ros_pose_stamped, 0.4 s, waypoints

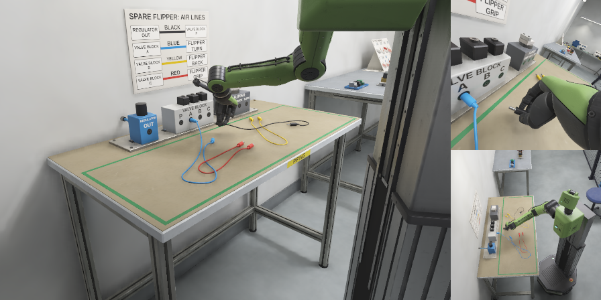R 364 -539 900, 18 -11 -98, -34 -94 4, 7, tips 14 36 124, 24 58 126, 6 58 125, -10 44 56. Base. Camera 156 597 1245, 16 -92 -37, -99 -16 -1
pose: {position: {x: 0.3638, y: -0.5388, z: 0.9001}, orientation: {x: 0.980, y: -0.168, z: 0.099, w: 0.038}}
gripper: {position: 0.0069}
thumb: {thumb_x: 0.0144, thumb_y: 0.0362, thumb_z: 0.1241}
index: {index_x: 0.0238, index_y: 0.0581, index_z: 0.1259}
middle: {middle_x: 0.0061, middle_y: 0.0579, middle_z: 0.1247}
ring: {ring_x: -0.0101, ring_y: 0.0436, ring_z: 0.0555}
base: {forward: 0.0000, left: 0.0000, turn_left: 0.000}

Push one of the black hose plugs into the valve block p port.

pose: {position: {x: 0.4419, y: -0.4718, z: 0.9072}, orientation: {x: 0.949, y: -0.306, z: 0.064, w: -0.048}}
gripper: {position: 0.0000}
thumb: {thumb_x: 0.0169, thumb_y: 0.0530, thumb_z: 0.1181}
index: {index_x: 0.0217, index_y: 0.0474, index_z: 0.1219}
middle: {middle_x: 0.0061, middle_y: 0.0510, middle_z: 0.1218}
ring: {ring_x: -0.0101, ring_y: 0.0437, ring_z: 0.0556}
base: {forward: -0.0001, left: 0.0000, turn_left: 0.000}
